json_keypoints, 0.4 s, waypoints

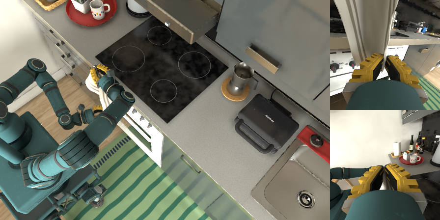R 486 -37 1197, 9 100 0, 100 -9 0, 0. L 453 -64 884, 88 -47 -1, -47 -88 0, 0. Camera 170 -710 2226, 34 30 -89, 71 -71 3
{"right": {"points": [475.2, -157.0, 1197.7, 475.4, -36.6, 1197.4, 495.8, -38.4, 1197.4]}, "left": {"points": [347.0, -7.6, 884.6, 448.0, -73.1, 883.7, 457.5, -55.4, 883.7]}}

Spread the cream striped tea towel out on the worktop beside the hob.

{"right": {"points": [475.1, -156.9, 1197.9, 475.4, -36.4, 1197.6, 495.7, -38.2, 1197.5]}, "left": {"points": [347.4, -7.5, 887.3, 448.5, -73.0, 886.5, 457.9, -55.4, 886.4]}}
